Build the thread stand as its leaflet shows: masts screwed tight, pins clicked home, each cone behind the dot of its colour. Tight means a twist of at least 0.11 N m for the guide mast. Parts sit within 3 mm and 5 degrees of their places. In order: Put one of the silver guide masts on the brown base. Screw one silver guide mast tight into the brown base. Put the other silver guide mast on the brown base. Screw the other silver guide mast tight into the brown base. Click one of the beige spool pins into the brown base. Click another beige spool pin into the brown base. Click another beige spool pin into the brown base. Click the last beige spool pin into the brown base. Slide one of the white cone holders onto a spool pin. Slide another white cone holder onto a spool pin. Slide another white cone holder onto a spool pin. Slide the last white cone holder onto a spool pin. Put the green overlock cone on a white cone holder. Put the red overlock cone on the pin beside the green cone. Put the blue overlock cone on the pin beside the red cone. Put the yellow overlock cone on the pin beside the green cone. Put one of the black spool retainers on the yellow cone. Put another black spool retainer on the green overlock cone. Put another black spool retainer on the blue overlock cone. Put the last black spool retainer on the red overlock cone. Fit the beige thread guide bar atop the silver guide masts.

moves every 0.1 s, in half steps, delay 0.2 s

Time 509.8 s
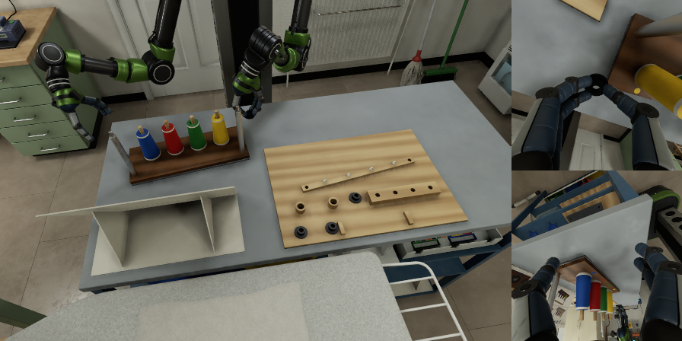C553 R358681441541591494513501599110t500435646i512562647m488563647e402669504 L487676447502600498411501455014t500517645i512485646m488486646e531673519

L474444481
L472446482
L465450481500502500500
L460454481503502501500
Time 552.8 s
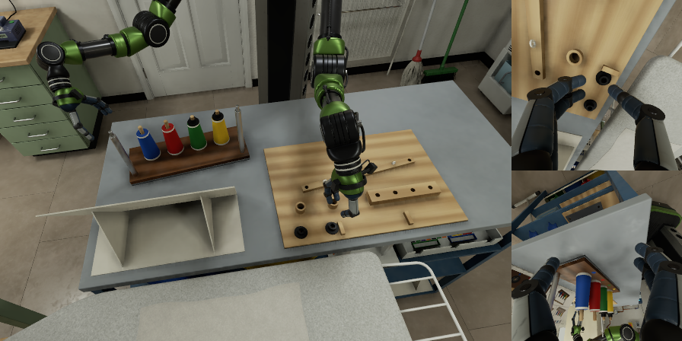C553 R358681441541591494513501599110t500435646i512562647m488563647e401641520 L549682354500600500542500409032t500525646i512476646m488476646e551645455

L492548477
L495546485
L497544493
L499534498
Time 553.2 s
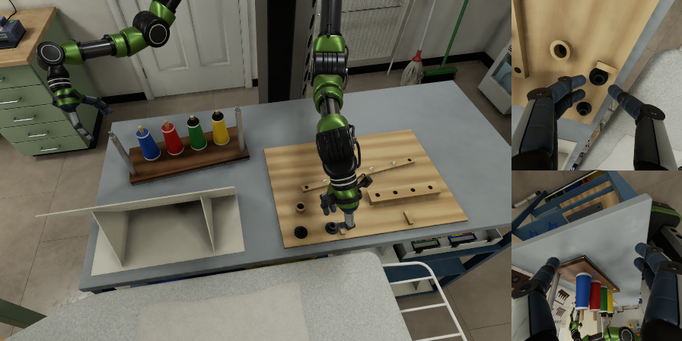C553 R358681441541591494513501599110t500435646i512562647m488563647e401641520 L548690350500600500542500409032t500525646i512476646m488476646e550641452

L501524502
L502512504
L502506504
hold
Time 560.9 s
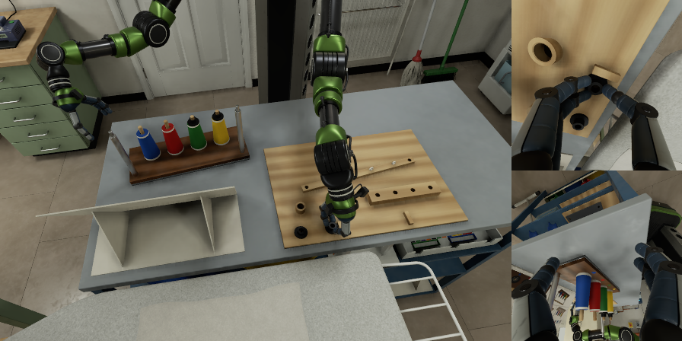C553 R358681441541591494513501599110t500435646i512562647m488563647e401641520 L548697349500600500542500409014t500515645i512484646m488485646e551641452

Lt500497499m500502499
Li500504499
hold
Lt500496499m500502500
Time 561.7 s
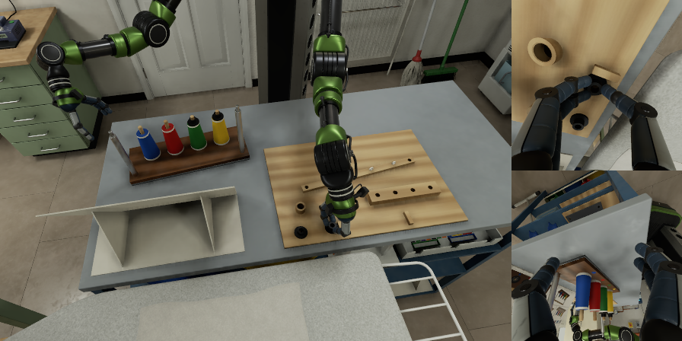C553 R358681441541591494513501599110t500435646i512562647m488563647e401641520 L548697350500600500542500409013t500515645i512484646m488485646e550641452

L499480503i500504499
L497478503
L498482505
L500486504
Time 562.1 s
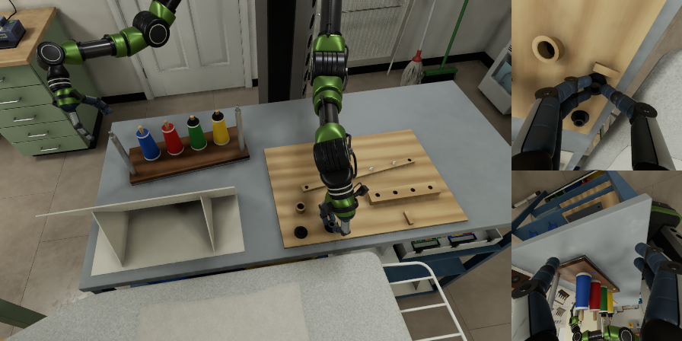C553 R358681441541591494513501599110t500435646i512562647m488563647e401641520 L547695350500600500542500409013t500515645i512484647m488485646e550641452

L502492504
hold
hold
hold
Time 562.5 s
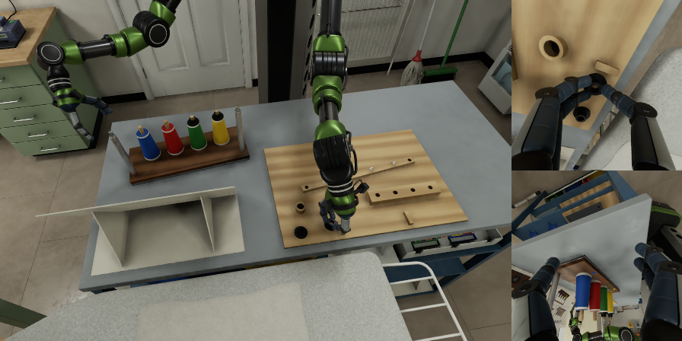C553 R358681441541591494513501599110t500435646i512562647m488563647e401641520 L547693350500600500542500409013t500515645i512484647m488485646e550641452

L498490510
L496482515
L491474524
L490472531502502499500
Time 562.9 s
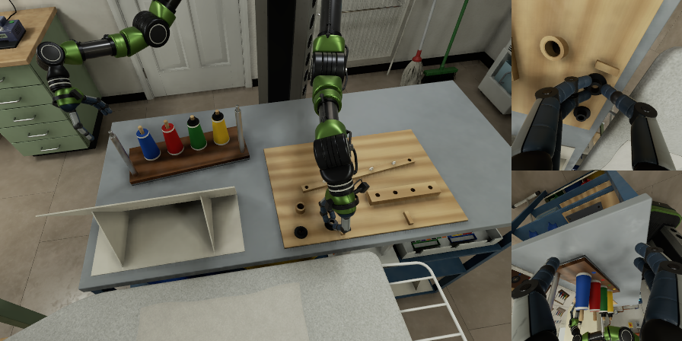C553 R358681441541591494513501599110t500435646i512562647m488563647e401641520 L547692350500600500542500409013t500515645i512484647m488485646e550642453

L486474542502504499500
L484478551500508500500
L480484562500510500500
L479488569500512500500t500496498
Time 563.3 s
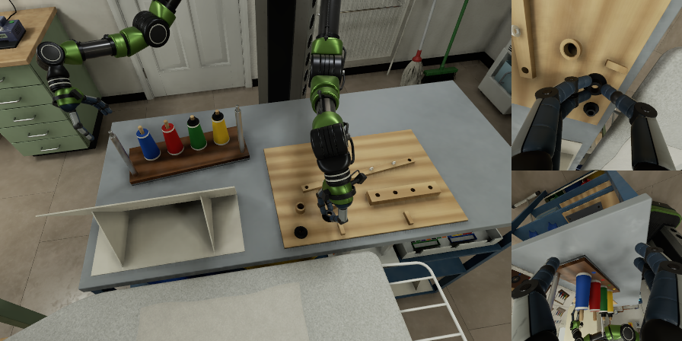C553 R358681441541591494513501599110t500435646i512562647m488563647e401641520 L544688356500600500540500409013t500515645i512484647m488485646e549647457

L477492574502514499500
L475494575502516499500
L475494575503516501500t500496499i500505499
L477492574501516502500
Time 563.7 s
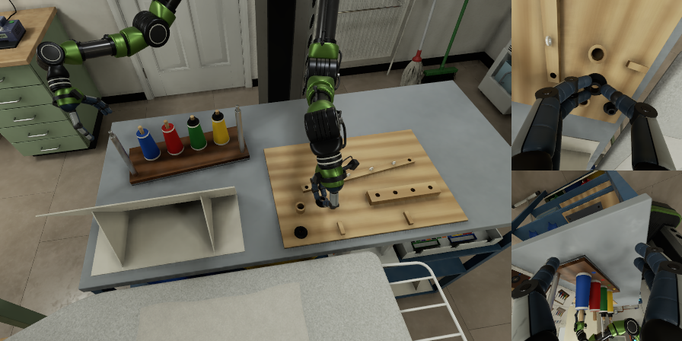C553 R358681441542591494513501599110t500435646i512562647m488563647e401641520 L540686368500600500533500406013t500514645i512484647m488485646e549656466

L478492576501516502500
L476492577500516500500
L476492577502514499500
L476494577502514499500
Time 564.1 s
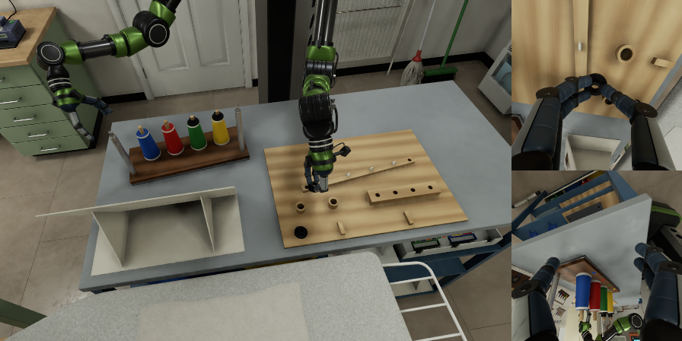C553 R358681441542591494513501599110t500435646i512562647m488563647e401641520 L536685380500600500524500403013t500515645i512485647m488485646e548663475

L471496577502512499500
L468498574500512500500
L467498572501512502500
L465496569501512502500
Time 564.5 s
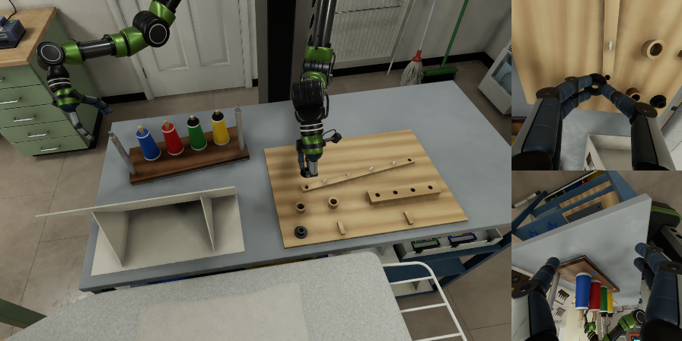C553 R358681441542591494513501599110t500435646i512562647m488563647e401641520 L531684394500600500516500401013t500515645i512485647m488485646e548668484

L465496569503510501500
L464496569502510499500
L465496569500510500500
L464494569500510500500
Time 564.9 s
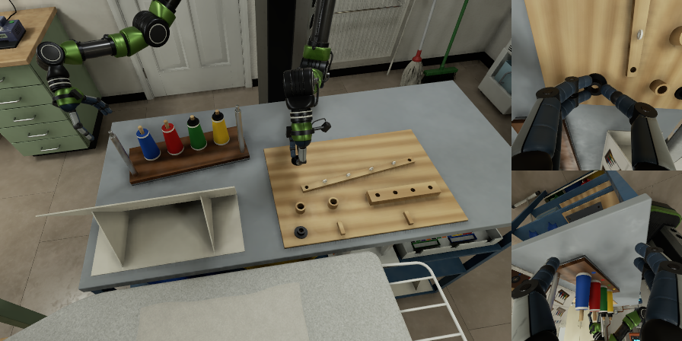C553 R358681441542591494513501599110t500435646i512562647m488563647e401641520 L524684405500600500510500401013t500515645i512485647m488485646e547672492

L464494571501510502500
L464494571503510501500
L467498568503510501500
L467500563500510500500
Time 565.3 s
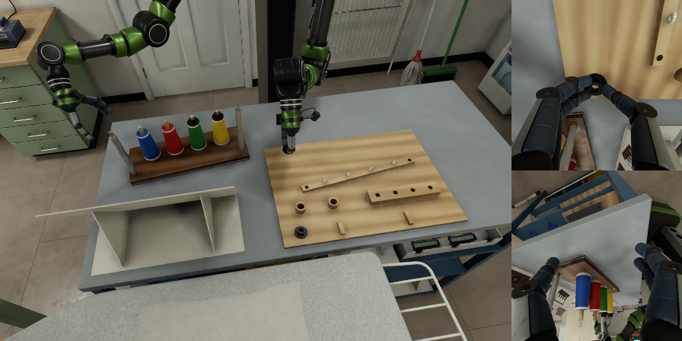C553 R358681442542591494513501599110t500435646i512562647m488563647e401641520 L519683415500600500505500400013t500515645i512485647m488485646e547674500

L472500555500508500500
L476500548500508500500
L483498539
L487498530
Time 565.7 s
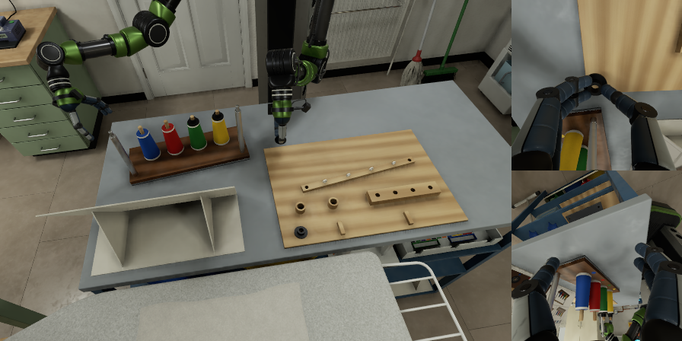C553 R358681442542591494513501599110t500435646i512562647m488563647e401641520 L513683425500600500499500400013t500515645i512485647m488485646e547676505

L493498519501502502500
L498498510
hold
hold
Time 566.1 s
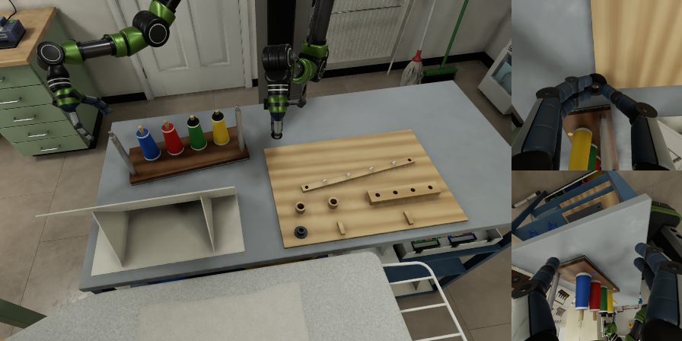C553 R358681442542591494513501599110t500435646i512562647m488563647e401641520 L511683428500600500498500400013t500515645i512485647m488485646e548676508

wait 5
L498494505500502500500
L492488510500504500500
L482480515500506500500
L478476519500506500500
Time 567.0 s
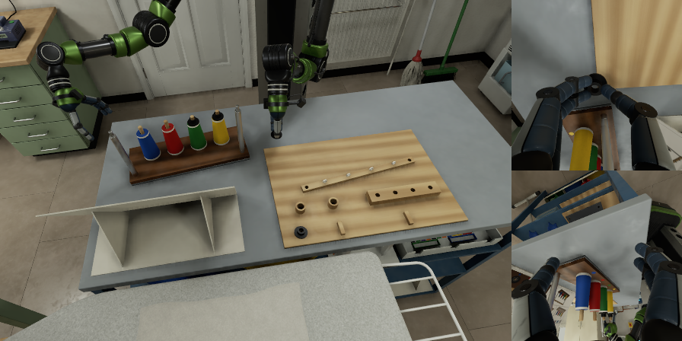C553 R358681441542591494513501599110t500435646i512562647m488563647e401641520 L511682429500600500497500400013t500515645i512485647m488485646e547676507

L473470523500508500500
L469466528500508500500
L463460530500510500500
L460456534500512500500
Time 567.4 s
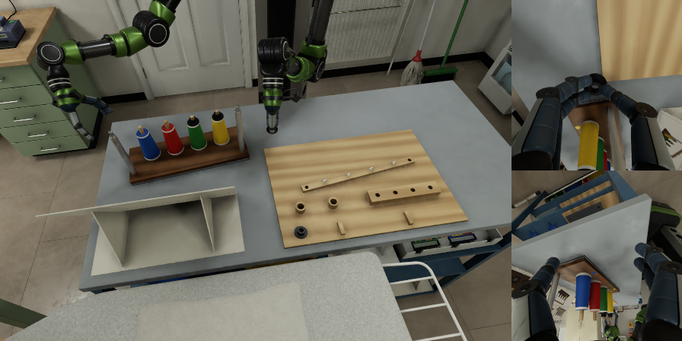C553 R358681442542591494513501599110t500435646i512562647m488563647e401641520 L506677433500600500492500400013t500515645i512485647m488485646e545676506

L458452537500514500500
L455452540500514500500
L452452539500514500500
L447450533501512502500i500505498
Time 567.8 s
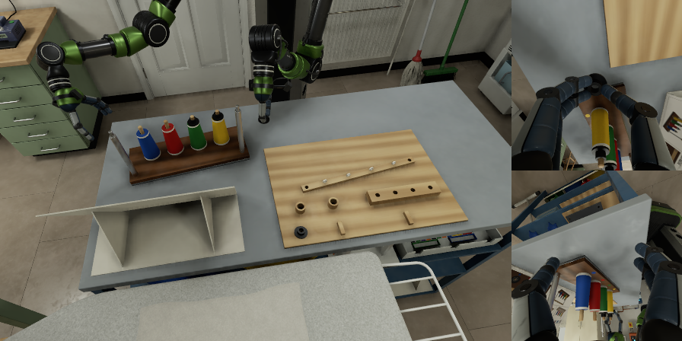C553 R358681442542591494513501599110t500435646i512562647m488563647e401641520 L499671438500600500486500401013t500515645i512485647m488485646e541675504

L439454521501512502500
L432456509502512499500
L428462502502512499500
L426462496500512500500
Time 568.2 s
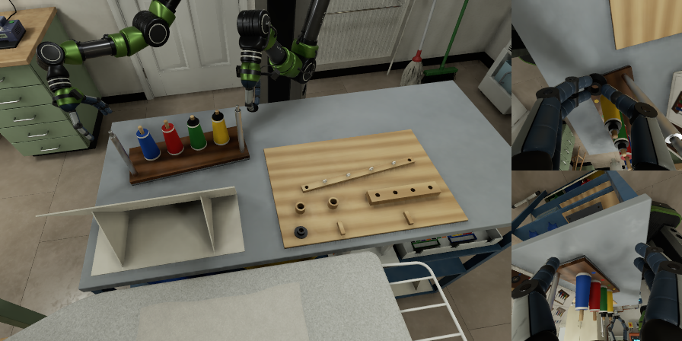C553 R358681442542591494513501599110t500435646i512562647m488563647e401641520 L489663442500600500479500402012t500515645i512485647m488485646e533672501

L426466496501510502500
L425468495501510502500
L426476492501510502500
L426482488500512500500
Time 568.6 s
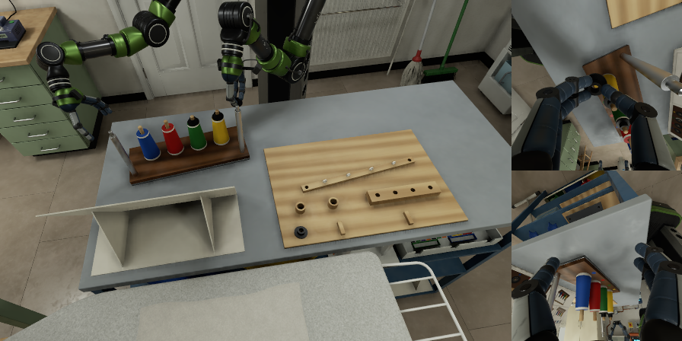C553 R358681442542591494513501599110t500435646i512562647m488563647e401641520 L476657441500600501473501404012t500515645i512485647m488485646e523666496

L424490482498512501500
L423496480499512503500
L420498479499512503500
L422498478499512503500
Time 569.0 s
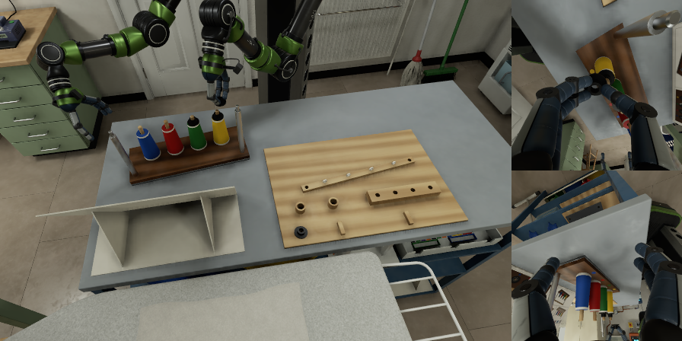C553 R358681442542591494513501599110t500435646i512562647m488563647e401641520 L463655438501600501466501406012t500515645i512485647m488485646e516661493

L423498480500512500500
L423496480498512501500
L423498480499512503500
L424498482499512503500
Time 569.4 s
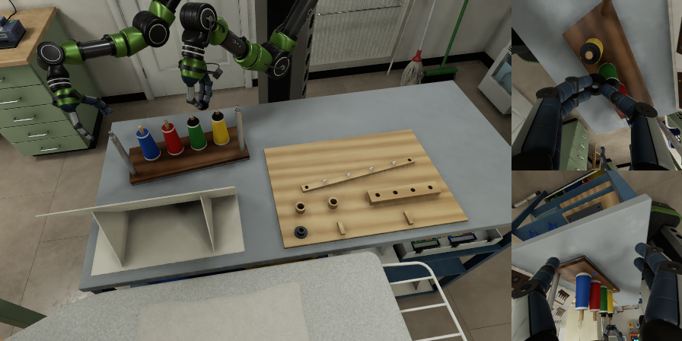C553 R358681442542591494513501599110t500435646i512562647m488563647e401641520 L450655435501600501460501408012t500515645i512485647m488485646e509656490

L424498482501514502500
L423496480498516501500
L425496475498518501500
L425498471498518501500
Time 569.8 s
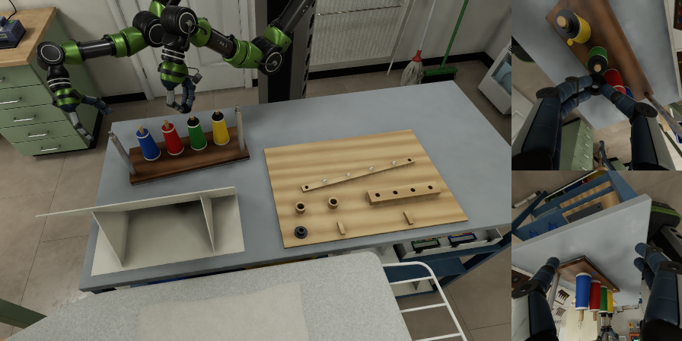C553 R358681442541591494513501599110t500435646i512562647m488563647e401641520 L436655431501600501453501412012t500515645i512485647m488485646e502649487

L425498471498518501500
L425498471497518499500
L428498473497518499500
L434500475498516501500
